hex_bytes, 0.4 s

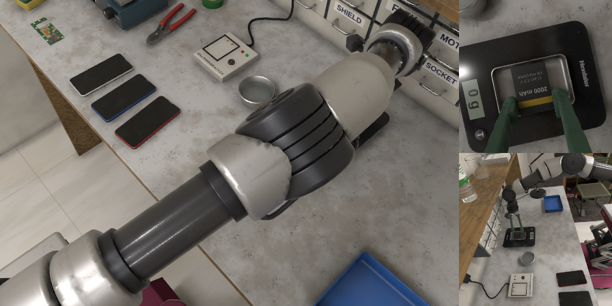R 248 753 586, -11 98 18, 76 -3 65, 45. Camera 808, 0 84 54, 100 0 0

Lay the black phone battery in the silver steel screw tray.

7F3804841800800800976
